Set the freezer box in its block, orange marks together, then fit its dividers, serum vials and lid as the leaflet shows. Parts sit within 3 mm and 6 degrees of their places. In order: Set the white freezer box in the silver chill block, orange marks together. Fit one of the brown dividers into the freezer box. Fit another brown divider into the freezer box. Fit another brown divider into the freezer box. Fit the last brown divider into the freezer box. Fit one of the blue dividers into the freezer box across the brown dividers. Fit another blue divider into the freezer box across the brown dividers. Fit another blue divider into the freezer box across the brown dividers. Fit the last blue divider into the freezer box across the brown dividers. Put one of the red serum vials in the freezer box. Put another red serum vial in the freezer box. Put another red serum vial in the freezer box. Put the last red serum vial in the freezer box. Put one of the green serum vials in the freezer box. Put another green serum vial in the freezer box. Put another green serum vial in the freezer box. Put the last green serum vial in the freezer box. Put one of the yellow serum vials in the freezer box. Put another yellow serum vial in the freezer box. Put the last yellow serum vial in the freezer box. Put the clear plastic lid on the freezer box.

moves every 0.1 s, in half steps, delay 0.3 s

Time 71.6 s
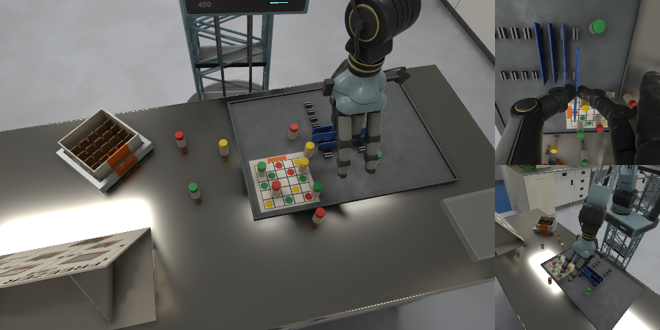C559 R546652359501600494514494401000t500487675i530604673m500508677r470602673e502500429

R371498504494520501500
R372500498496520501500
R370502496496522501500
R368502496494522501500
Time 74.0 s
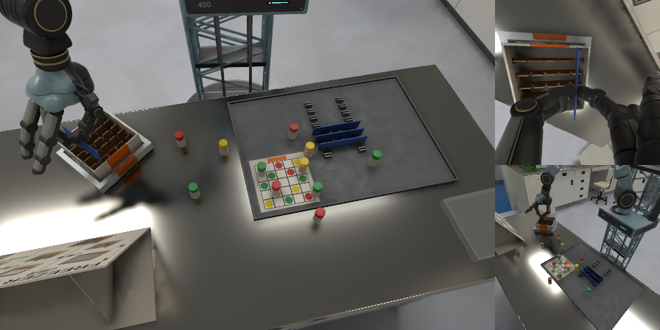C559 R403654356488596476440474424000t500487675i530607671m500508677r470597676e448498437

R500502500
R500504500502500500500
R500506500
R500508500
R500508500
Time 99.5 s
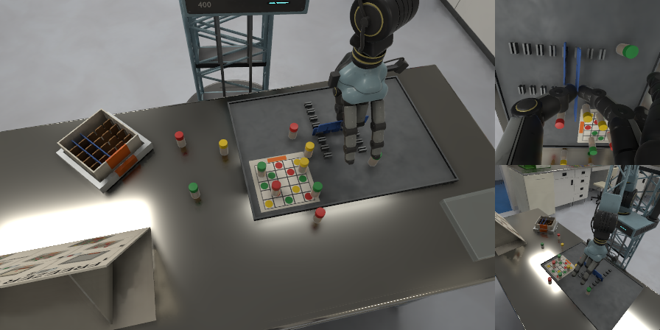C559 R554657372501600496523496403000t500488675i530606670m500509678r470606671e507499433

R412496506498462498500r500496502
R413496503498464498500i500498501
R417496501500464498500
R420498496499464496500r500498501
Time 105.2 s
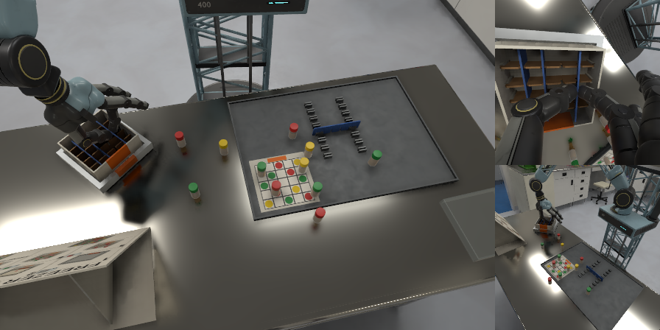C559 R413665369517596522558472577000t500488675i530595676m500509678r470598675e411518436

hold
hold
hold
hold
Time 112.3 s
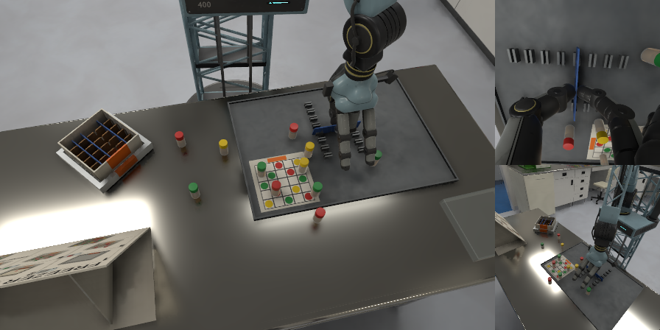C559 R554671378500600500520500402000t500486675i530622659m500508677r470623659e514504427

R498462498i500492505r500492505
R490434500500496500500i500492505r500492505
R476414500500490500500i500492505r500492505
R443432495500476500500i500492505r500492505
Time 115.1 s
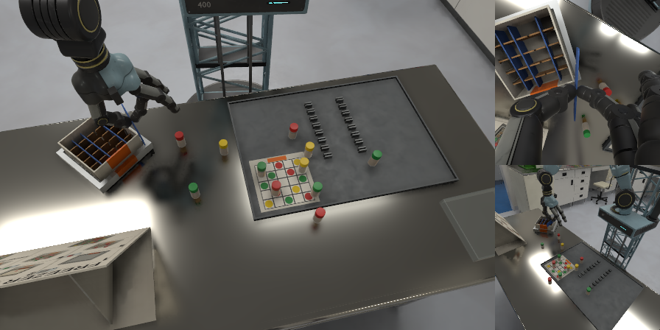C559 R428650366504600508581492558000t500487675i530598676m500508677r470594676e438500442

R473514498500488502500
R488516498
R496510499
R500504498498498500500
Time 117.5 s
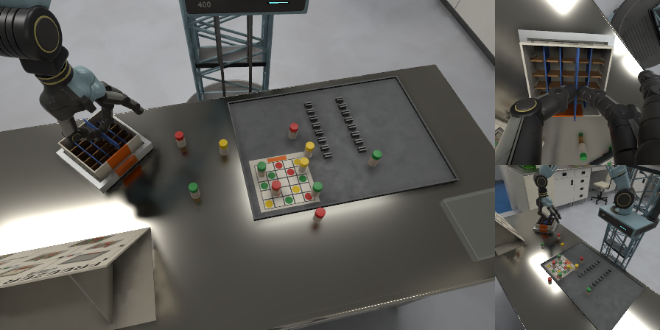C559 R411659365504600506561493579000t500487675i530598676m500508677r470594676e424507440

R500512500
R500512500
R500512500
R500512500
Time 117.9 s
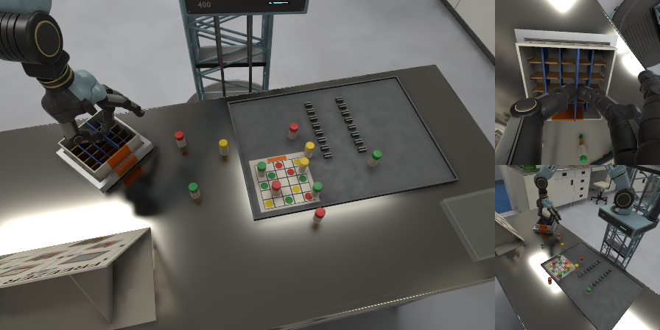C559 R411662365505600506561492579000t500487675i530598676m500508677r470594676e422508439

R500512500
R500512500
R500510500
hold
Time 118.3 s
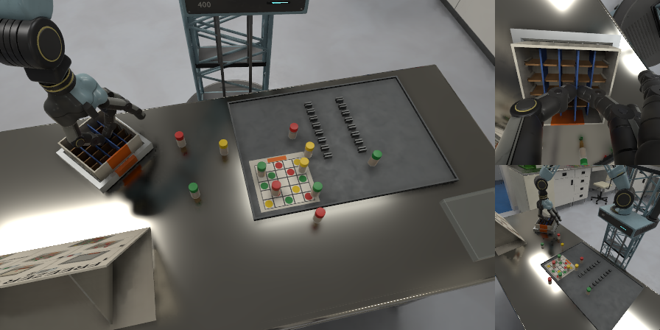C559 R411665365505600506561492579000t500487675i530598676m500508677r470594676e421510438

hold
Rt500505498m500493497
R500502500502500500500t500502499m500497499
Rt500499500m500501500
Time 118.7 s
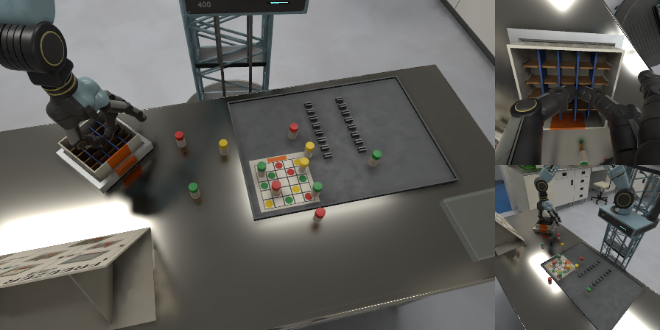C559 R411666365505600506561492579000t500487675i530598676m500508677r470594676e420511437

hold
Rt500498500
Rm500501500
Ri500502499r500502499
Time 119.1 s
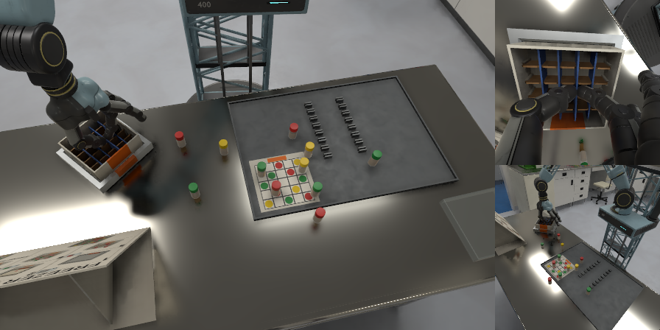C559 R411666365505600506561492579000t500487675i530598676m500509677r470594676e420511437

Rt500495501m500504500
hold
Rt500494501m500505500
R500500500t500494501m500505501
R500484500t500494502
R502460500t500492501m500507502
R516434500498506500500t500491501i500511493m500509501r500512494
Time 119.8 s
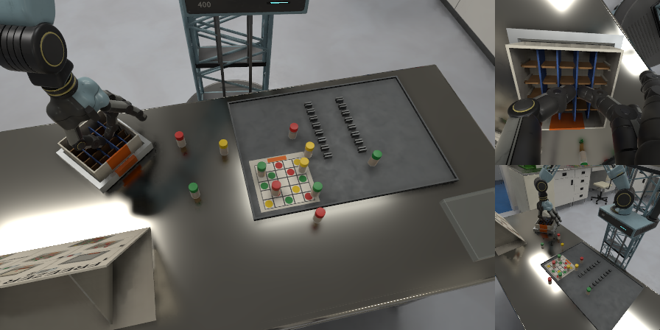C559 R411666365505600506561492579001t500485674i530599675m500510675r470596675e420511437

R538416500498514502500t500491500i500518488m500510501r500519489
R578440504498526502500t500492500i500519487m500510501r500517490
R614478505497536505500t500496500i500515489r500517489
R628506506497540505500i500509493r500512491
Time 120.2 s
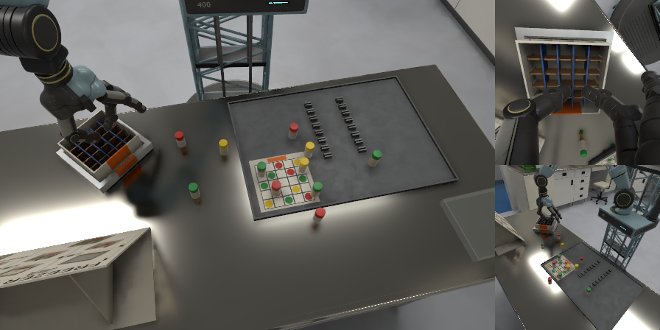C559 R413656365505600505564493577018t500477676i530604672m500518677r470602672e424507441

R628510506497540505500i500505496r500508494
R608514505497536505500i500503497
R586518505498528502500r500505496
R559520505500520500500r500503497
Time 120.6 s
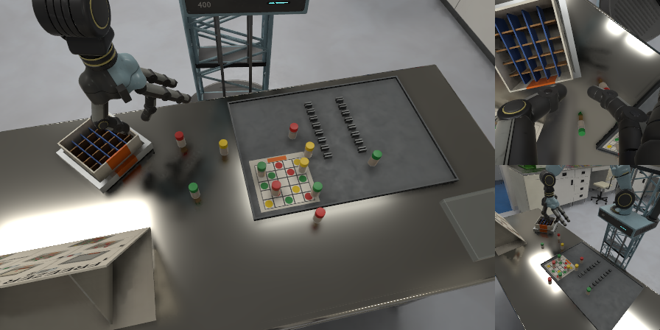C559 R437652366503600502582497558031t500471676i530623659m500526678r470622660e440498443

R537522504500512500500i500504497
R521522503500506500500
R509520503i500503497r500503497
R502512502500502500500
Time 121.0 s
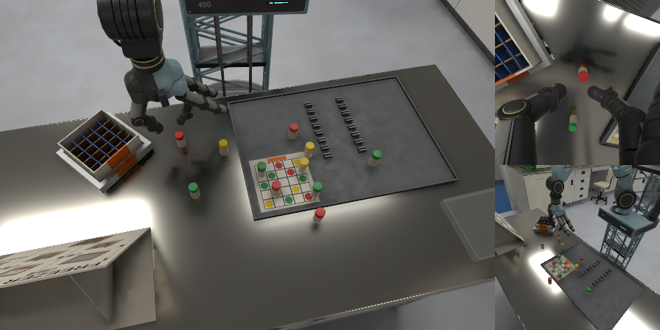C559 R453656367500600500591500540031t500471676i530621660m500526678r470623658e451496440

hold
hold
hold
R499518504
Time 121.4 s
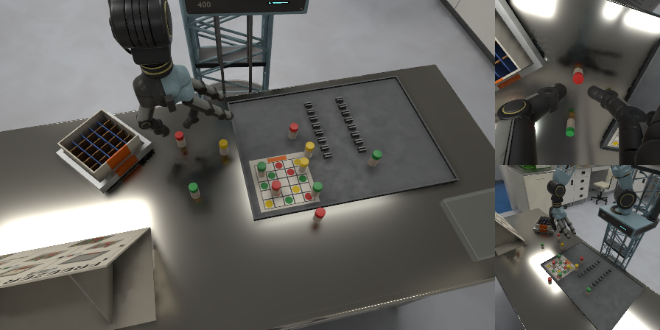C559 R455659368500600500592500538031t500471676i530625657m500526678r470622659e452497437

R499536508
R499542506
R497536505498498500500
R497526505
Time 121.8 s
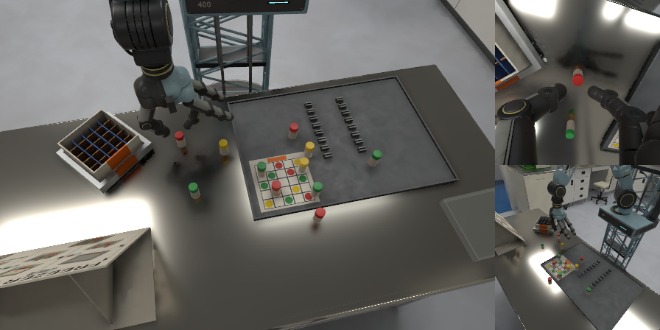C559 R455662369500600501592500538031t500471676i530625657m500526678r470622659e452498436

R498518502
R498508500
Rt500501500m500498500r500503497
Rt500505500m500495500
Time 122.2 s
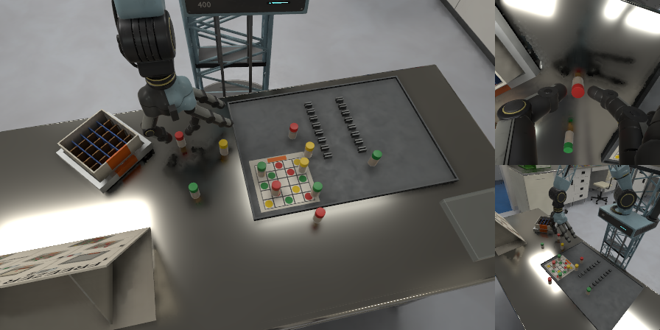C559 R454669369500600500592500539031t500471676i530625657m500526678r470622659e450501431

Rt500508500m500492500
Rt500506500m500495500r500503497
Rt500504500m500495500
Rt500504500m500496500
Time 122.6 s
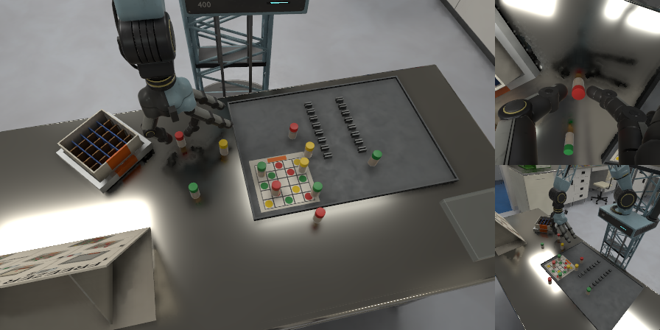C559 R454669369500600500592500539026t500474676i530625657m500523678r470622660e450501430

Rt500508497i500497503m500485494r500502498
Rt500517493i500493506m500473487r500498501
R502496500t500520491i500493506m500468484r500494505
R504476501t500518492i500492506m500471486r500493505
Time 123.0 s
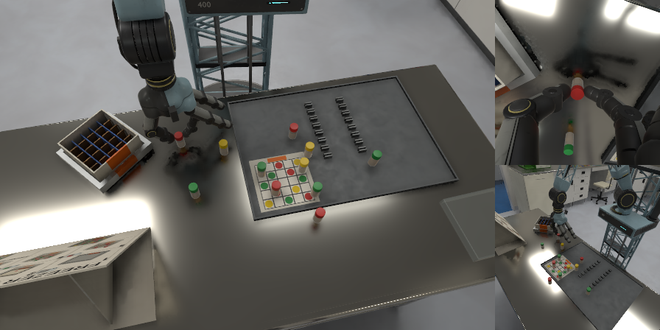C559 R454669369500600500592500539017t500478676i530625657m500519679r470621660e450501430

R502450502500502500500t500519492i500492506m500470485r500495504
R490418498502510498500i500492506m500469485r500495503
R470404488506520497500t500521491i500492505m500467483r500494504
R436428478509540493500i500492505
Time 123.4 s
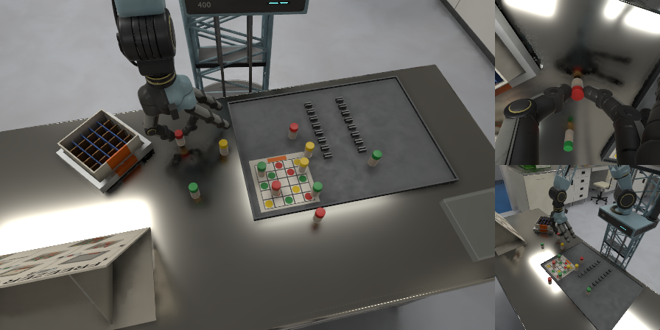C559 R455666370500600500592500539014t500480675i530616664m500517677r470613667e450500432

R408462468513556490500t500520491i500492505m500468484r500494503
R391486462512564488500i500492505
R391494462510566486500i500493504r500496502
R391496464508568487500r500494503
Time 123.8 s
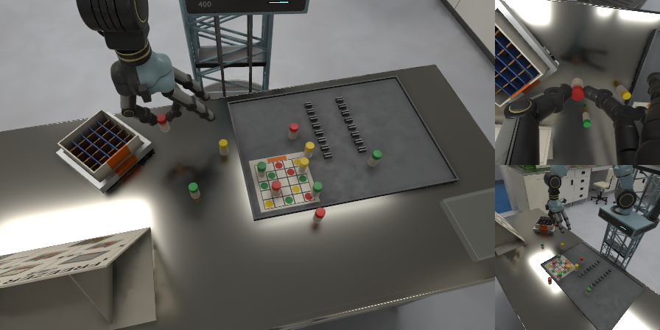C559 R446649367504600503598496518014t500480675i530607670m500517677r470607671e451495443

R393496462506564487500
R410498467504554487500i500498501r500495502
R430502477502544490500i500498501r500496502
R451508485501532494500
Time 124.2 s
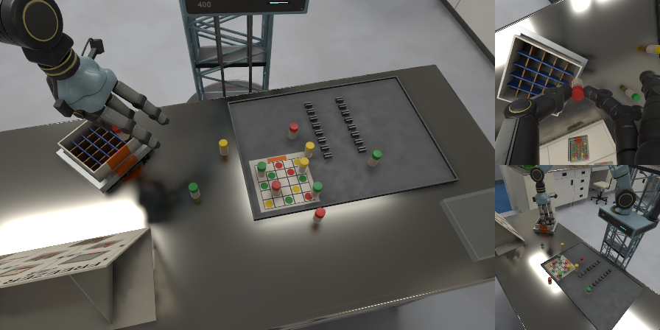C559 R423648358516599506594487469014t500480675i530599675m500517677r470600674e439501437

R468512491499522496500
R483516497500512498500
R492514499500506500500
R498510498
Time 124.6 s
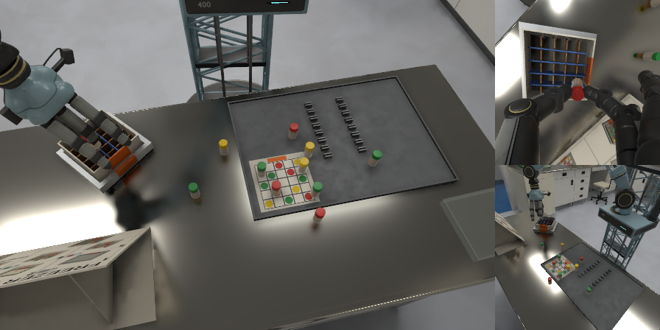C559 R409649353524597502580481443013t500480675i530598675m500517677r470596676e429507434

R500504500
R500500500498500500500
hold
hold
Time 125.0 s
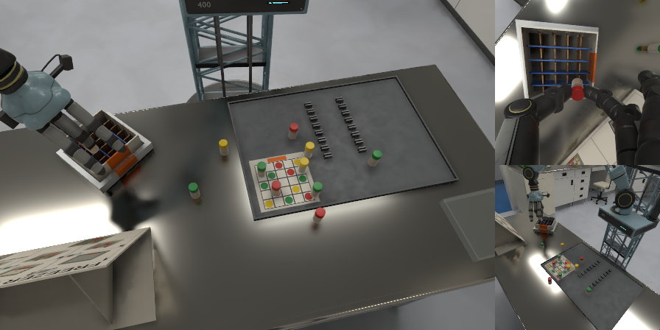C559 R408651353525597501577481439013t500480675i530598676m500517677r470595676e427509432

R500500502
R503500504
R505502505
R505506503502500502500
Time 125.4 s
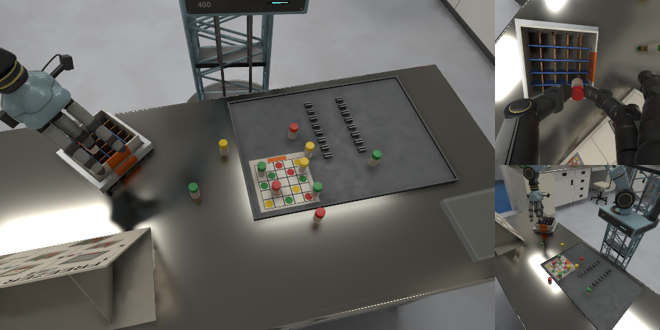C559 R408651353525597500577480439013t500480675i530598676m500517677r470595676e427509433

R502510502
R500512500500500500500
R500510500
R500510500
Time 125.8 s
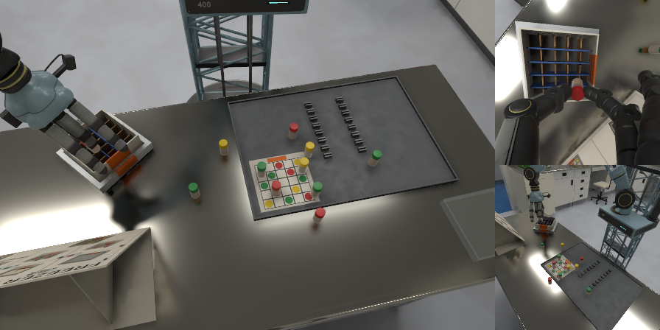C559 R408652354524597501577481439013t500480675i530598676m500517677r470595676e428509433

R500510500
R500510500
R500510500
R500512502
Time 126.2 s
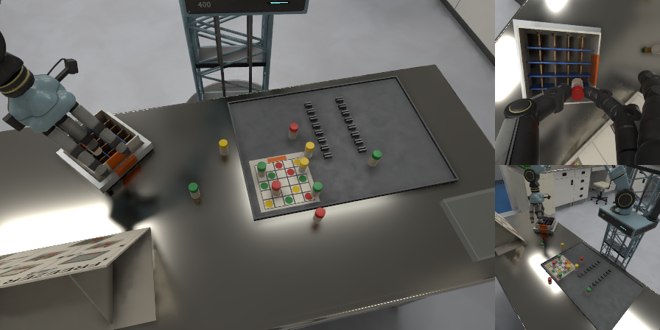C559 R408654353525597501577481439013t500480675i530598676m500517677r470595676e427510432

R496510503
R492508501
R491506497
R496506499499500504500
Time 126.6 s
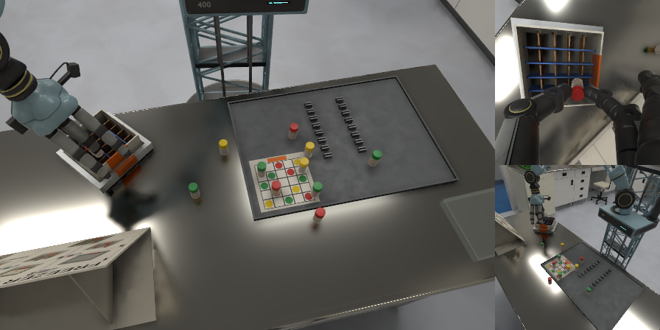C559 R408657354525597501577481439013t500480675i530598676m500517677r470595676e426511431

R504506501498500514500
R512504502497500521500
R516504501497500523500
R512504502497500523500
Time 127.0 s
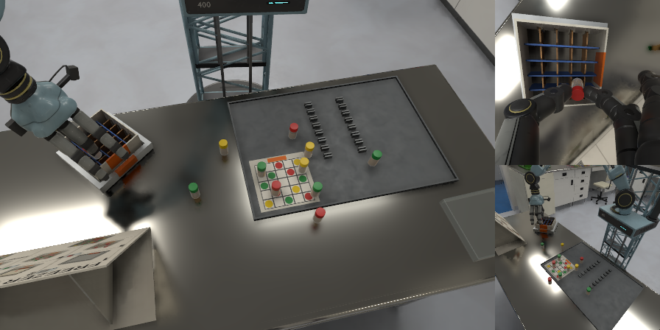C559 R406658353522597500577482439014t500480675i530598676m500517677r470595676e425512430

R512504502497500521500
R510506500498500512500
R504508501
R498512500500500502500
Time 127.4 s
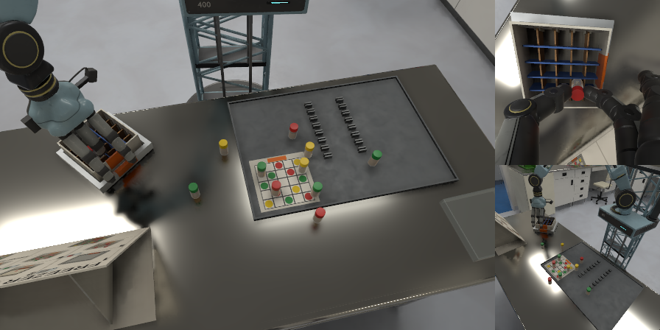C559 R409660354507600498579494439013t500480675i530597676m500517677r470595676e435507429

R500512500
R502510502
R500506502
hold
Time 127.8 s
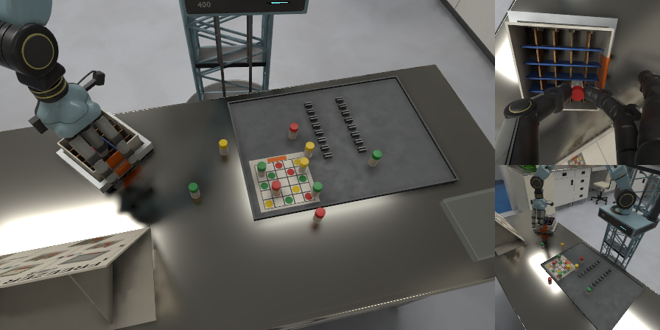C559 R410662354503600498579496439013t500480675i530597676m500517677r470595676e438507428

hold
Rt500516494i500499500m500473488r500499500
R500500500t500506498m500489496
Rt500499500i500501500m500500501r500501500
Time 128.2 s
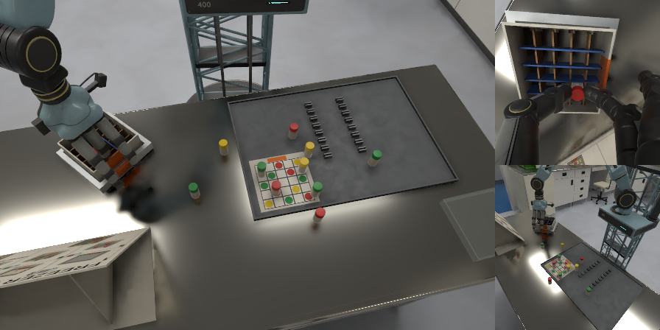C559 R410663354502600498579497439013t500480675i530597676m500517677r470595676e438507427

R502500500i500501500m500501500r500501500
Rt500499500
Rm500500499
R500500500t500498500m500502499
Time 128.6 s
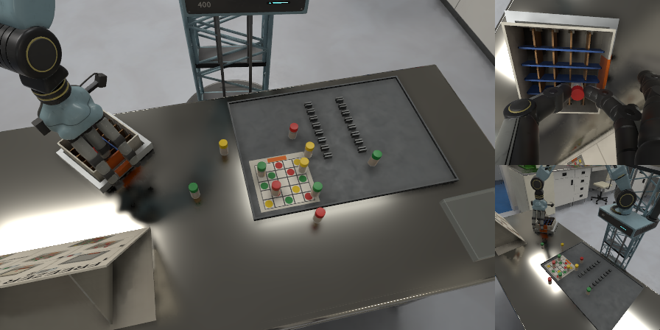C559 R410663354503600498579497439017t500479675i530598675m500519679r470596676e438507427

Rt500496499m500503499
Rt500495499m500503499
Rt500497500i500509495m500503500r500509495
R500498500t500498501i500515491m500503501r500516491
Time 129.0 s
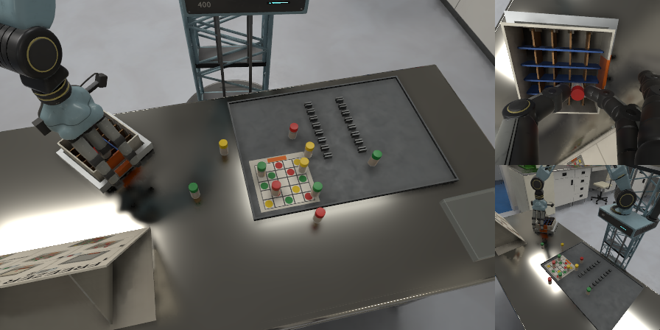C559 R410663354503600498579497439020t500477675i530598676m500521678r470596676e438507427

R500480500t500498501i500516490m500504501r500521487
R502458502t500498501i500514490m500504501r500516489
R530440497500506500500i500512490r500513490
R567438490502516500500i500510492m500501500r500509493
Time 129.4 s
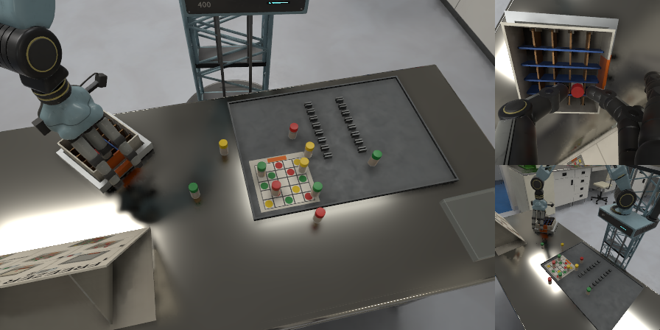C559 R410662354503600498579497439027t500474675i530608670m500524678r470606671e438507427

R602458478502524500500t500499500i500507494r500506495
R623486469502528500500
R630500466502530502500
R635504467502532502500i500501499r500501499
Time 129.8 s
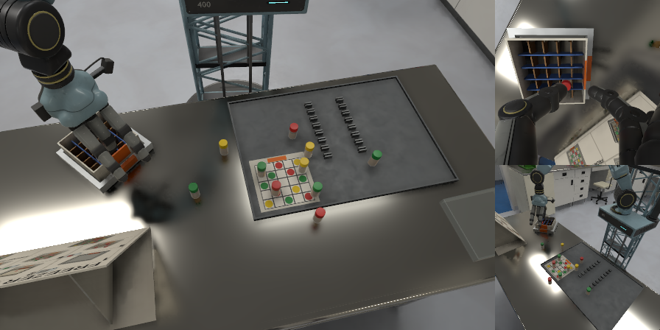C559 R419650353502600498574497433031t500472676i530622659m500527678r470623659e445502432

R635504469500532500500
R631504471500530500500
R628506474502530500500
R628506476502530500500
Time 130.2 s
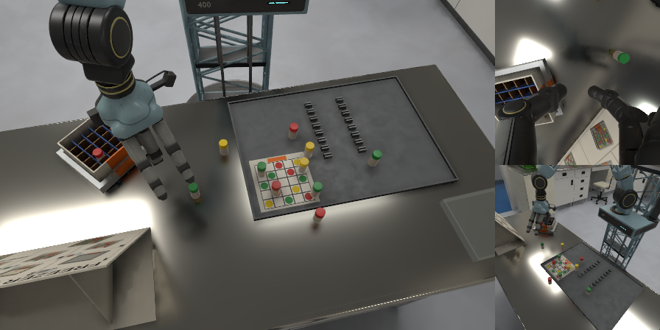C559 R447650346501600498557498418031t500472676i530624657m500527678r470624657e460500429

R626504474500530500500
R623502473500530500500
R623500473500530498500
R621502473500530498500
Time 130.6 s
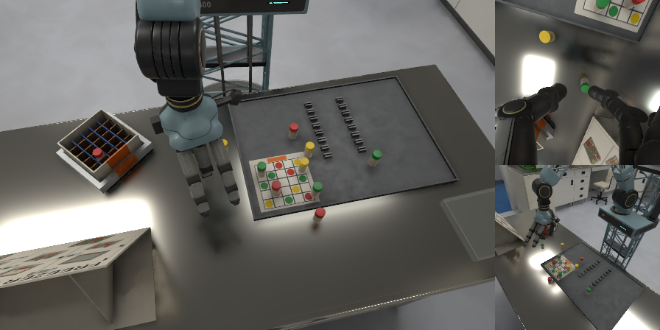C559 R475652341500600499537500407031t500472676i530624657m500527678r470625657e474501424

R606506477500526500500
R588512482500520500500
R561518488500514498500
R537522492500508498500
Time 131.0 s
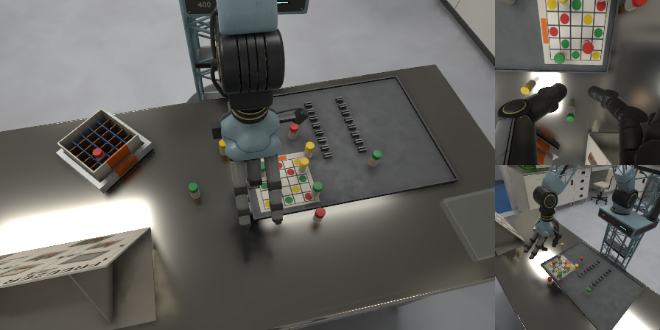C559 R501652335500600500515500401031t500472676i530624657m500527678r470625657e488503420

R518522497
R508520501500502500500
hold
hold
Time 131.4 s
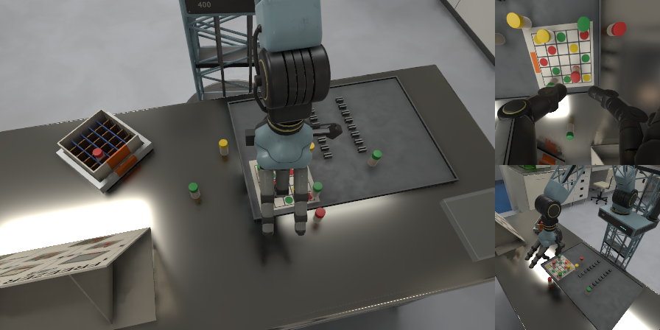C559 R513656333500600500505500400031t500472676i530624657m500527678r470625657e496507416

R498500500
hold
R500502500
R500516502
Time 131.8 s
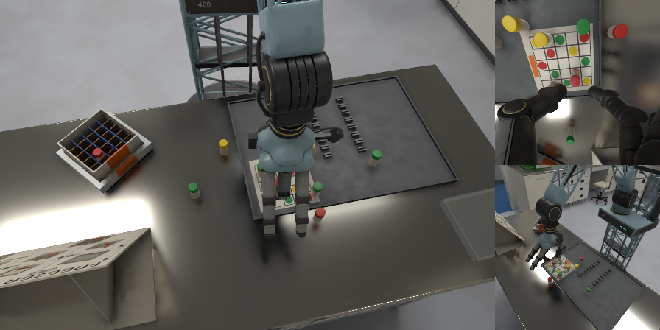C559 R514658333500600500505500400031t500472676i530624657m500527678r470625657e497508414

R499534504
R496542503
R496538501
R496526501
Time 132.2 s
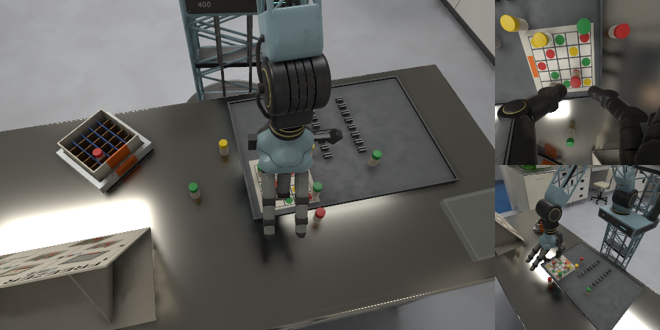C559 R513660333500600500505500400031t500472676i530624657m500527678r470625657e497509414

R498518500
R498508500
R500502500t500501500m500499500
Rt500504500m500495500
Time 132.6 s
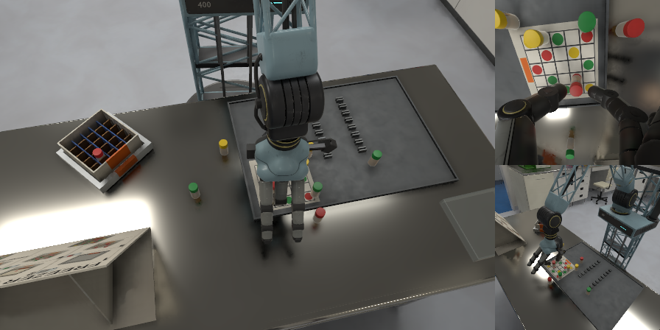C559 R513668333500600500505500400031t500472676i530624657m500527678r470625657e497512410

Rt500508500m500492500
Rt500502500m500497500
Rt500510497i500496503m500485495r500496503
Rt500501500i500501500m500498500r500500499
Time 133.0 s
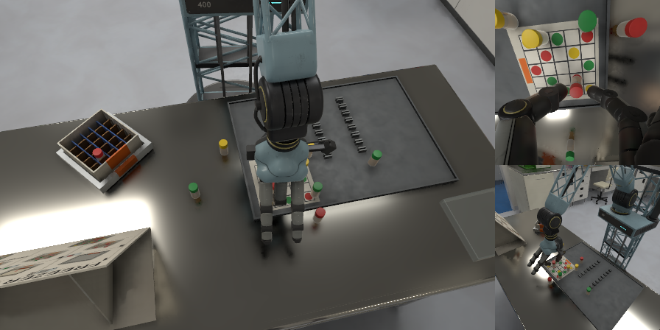C559 R513668333500600500505500400027t500473676i530624657m500524678r470625657e497513409

Rm500501501r500501499
Rt500508498i500499501m500488496r500499501
Rt500519492i500493506m500472486r500496503
Rt500525488m500462479r500493506
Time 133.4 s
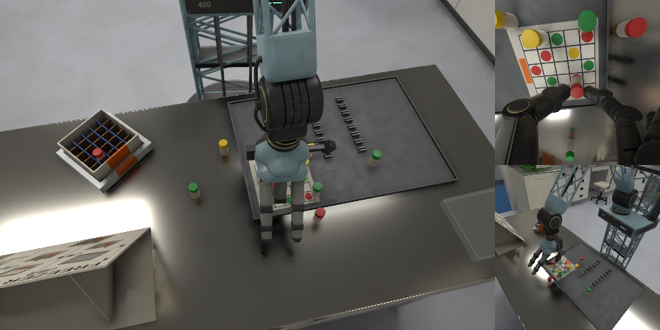C559 R513668333500600500505500400018t500478675i530624658m500519677r470623658e497513409

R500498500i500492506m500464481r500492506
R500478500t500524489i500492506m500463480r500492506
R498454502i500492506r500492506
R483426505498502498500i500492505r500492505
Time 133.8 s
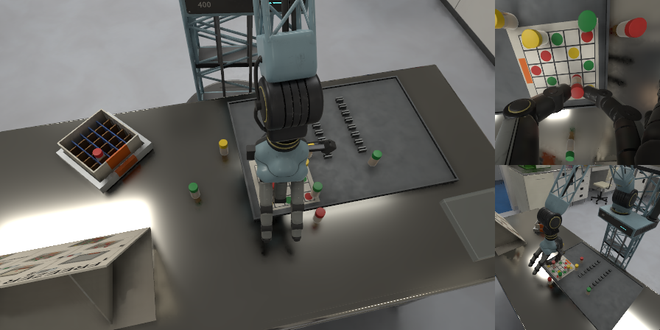C559 R513668333500600500505500400013t500480674i530619662m500517677r470619661e497513409

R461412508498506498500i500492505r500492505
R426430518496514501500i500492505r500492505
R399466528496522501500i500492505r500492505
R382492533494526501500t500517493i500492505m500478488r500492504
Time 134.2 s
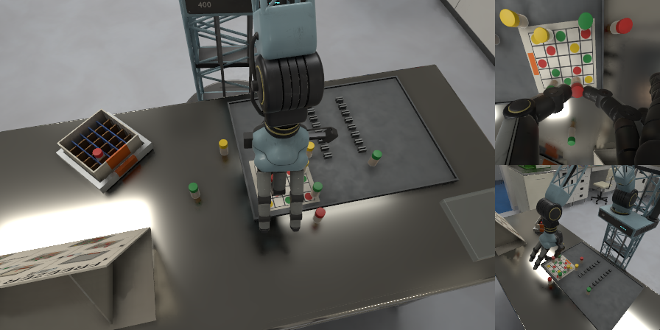C559 R511657334500600499503499400013t500480674i530609669m500517677r470609668e496508415

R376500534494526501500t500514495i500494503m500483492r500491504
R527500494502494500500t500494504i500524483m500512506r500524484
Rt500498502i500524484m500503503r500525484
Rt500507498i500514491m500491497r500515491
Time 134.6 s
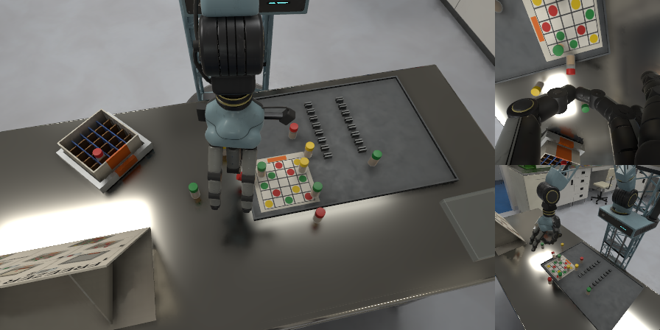C559 R488650339500600494487494401000t500487672i530600675m500504672r470600674e488500425

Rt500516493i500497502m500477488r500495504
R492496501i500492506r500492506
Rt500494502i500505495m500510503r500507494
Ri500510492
